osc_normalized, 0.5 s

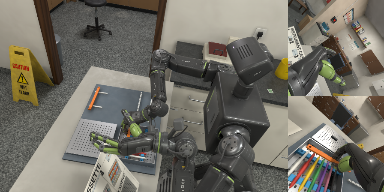R 450 40 959, 10 0 -99, 99 1 10, 9, tips 15 34 124, 24 58 126, 6 58 125, -10 43 56, -22 42 51. L 469 304 1333, 83 -56 3, -56 -82 10, 96, tips 15 12 123, 21 -106 124, 4 -106 125, -13 -107 122, -28 -104 102. Base. Camera 355 696 1839, 5 -72 -69, -98 -15 9

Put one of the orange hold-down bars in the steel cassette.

[-0.076, 0.091, -0.063, 0.000, 0.000, 0.000, 1.00, 0.000, 0.000, 0.000, 0.000, 0.000, 0.000, 0.000, 0.000, 0.000, 0.000, 0.000, 0.000, 0.000, 0.000, 0.000, 0.000, 0.000, 0.000, 0.000, 0.000, 0.000, -1.00, 0.000, 0.000, 0.000, 0.000, 0.000, 0.000, 0.000, 0.000, 0.000, 0.000, 0.000, 0.000, 0.000, 0.000, 0.000, 0.000, 0.000, 0.000]
